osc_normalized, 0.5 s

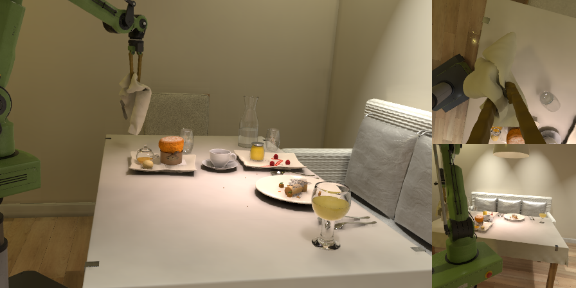R 722 -50 305, -1 0 -100, 94 -33 0, 3. Camera -790 -1472 499, 82 53 -22, 55 -83 6

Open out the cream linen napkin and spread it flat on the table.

[-0.364, -0.129, 0.280, 0.005, -0.007, -0.054, 0.89]
